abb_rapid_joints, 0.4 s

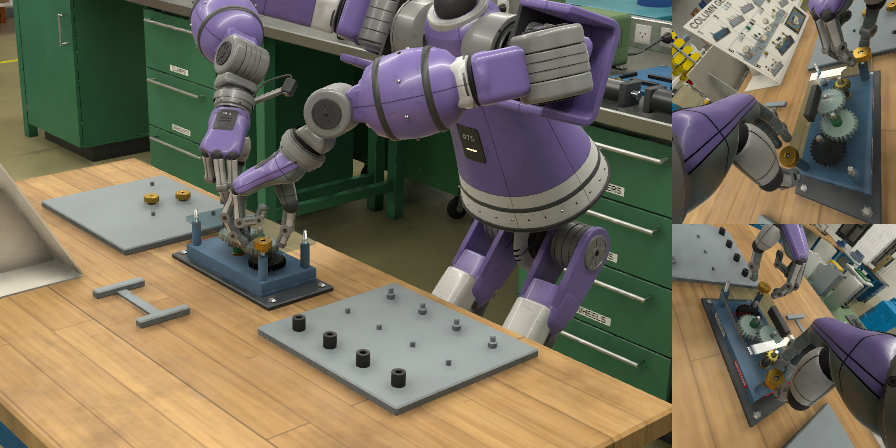R joints 142 49 -121 123 66 -42 48, 482 -91 93, 1 0 -100, 79 61 1, 11, tips 11 32 123, 25 61 127, 9 55 125, -10 43 56. L joints 135 44 -116 102 94 -37 8, 551 90 96, 1 0 -100, -65 76 0, 37, tips 16 -21 124, 24 -73 125, 6 -72 125, -10 -40 66. Torso joints 404. Base. Camera 1408 1310 662, -59 -73 -34, -78 63 1
T_ROB_R: MoveAbsJ [141.6,48.9,-121.5,123.5,66.3,-41.6,48.4], vmax, fine, tool0;
T_ROB_R: g_MoveTo 11.3;
T_ROB_R: Set_thumb [11.1,31.7,123.0];
T_ROB_R: Set_index [24.6,60.9,126.5];
T_ROB_R: Set_middle [9.4,55.2,124.7];
T_ROB_R: Set_ring [-10.0,43.1,55.7];
T_ROB_L: MoveAbsJ [135.5,43.7,-115.9,102.4,93.9,-37.2,8.1], vmax, fine, tool0;
T_ROB_L: g_MoveTo 36.9;
T_ROB_L: Set_thumb [15.7,-20.5,123.9];
T_ROB_L: Set_index [24.1,-72.6,125.1];
T_ROB_L: Set_middle [6.3,-72.4,125.0];
T_ROB_L: Set_ring [-10.0,-40.3,65.8];
Set_torso [404.1];
Set_base [0.0,0.0,0.0];

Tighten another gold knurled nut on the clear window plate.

T_ROB_R: MoveAbsJ [140.1,47.5,-119.1,126.5,59.5,-49.3,63.9], vmax, fine, tool0;
T_ROB_R: g_MoveTo 0.0;
T_ROB_R: Set_thumb [24.3,71.5,102.1];
T_ROB_R: Set_index [18.0,28.0,109.7];
T_ROB_R: Set_middle [5.7,43.2,118.8];
T_ROB_R: Set_ring [-9.8,43.4,55.5];
T_ROB_L: MoveAbsJ [135.5,43.8,-116.0,102.5,93.9,-37.2,8.0], vmax, fine, tool0;
T_ROB_L: Set_thumb [15.3,-20.4,123.6];
T_ROB_L: Set_index [24.0,-72.7,125.1];
T_ROB_L: Set_middle [5.8,-71.9,125.0];
T_ROB_L: Set_ring [-10.0,-40.4,65.5];
Set_base [-0.2,0.0,0.0];
